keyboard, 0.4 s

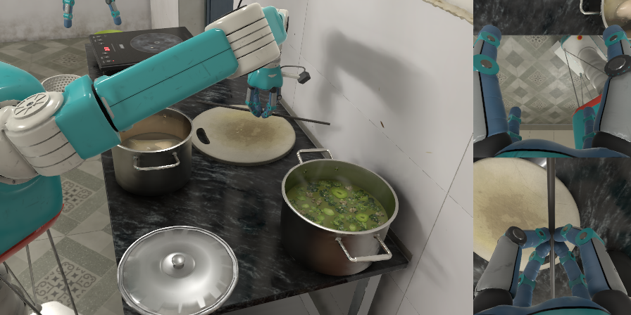R 90 543 948, 0 100 1, -88 1 -48, 7, tips 0 -10 122, 10 0 122, 0 10 122, -10 0 122. L -309 350 1018, 0 100 0, 89 0 -45, 126, tips 0 73 123, 73 0 123, 0 -73 123, -73 0 123. Camera 673, 3 58 81, 100 -5 0

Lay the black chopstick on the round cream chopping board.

R> a28 f50 w70 x7
